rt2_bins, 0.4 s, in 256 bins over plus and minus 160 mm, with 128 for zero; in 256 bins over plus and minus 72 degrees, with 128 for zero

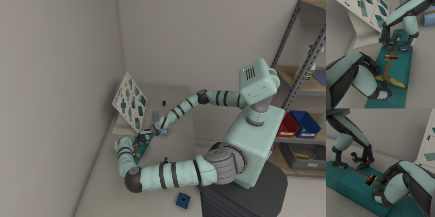R 551 117 37, -4 47 -88, 96 27 10, 3, tips 16 29 89, 15 52 91, 5 37 62. L 543 191 34, -25 -23 -94, -88 45 13, 15, tips 14 -20 90, 14 -59 92, 6 -37 63. Base. Camera -22 689 958, 46 -64 -62, -80 -60 3

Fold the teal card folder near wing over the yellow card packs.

0 129 128 123 127 131 128 248 128 127 129 128 128 128 128 128 128 127 124 128 124 129 156 199 128 128 128 128 128 128 128 128 128 128 128 128
